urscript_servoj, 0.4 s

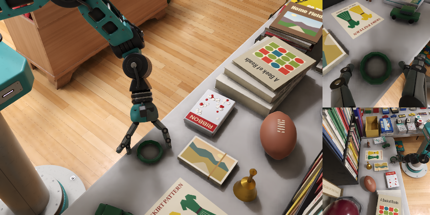R joints -52 73 85 51 16 165, 513 267 20, 57 -48 -67, -65 -76 -1, 96, tips 0 -56 122, 19 82 112, 0 55 123, -19 82 112. Camera 858 -82 756, -42 50 -76, 77 64 -1
servoj([-0.9145, 1.2771, 1.4800, 0.8833, 0.2846, 2.8865])
rq_move(23)
set_thumb([0.000, -0.056, 0.122])
set_index([0.019, 0.082, 0.112])
set_middle([0.000, 0.055, 0.123])
set_ring([-0.019, 0.082, 0.112])

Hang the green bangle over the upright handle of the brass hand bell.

servoj([-0.9146, 1.2966, 1.4666, 0.8820, 0.2812, 2.8917])
set_index([0.019, 0.086, 0.108])
set_ring([-0.019, 0.086, 0.108])
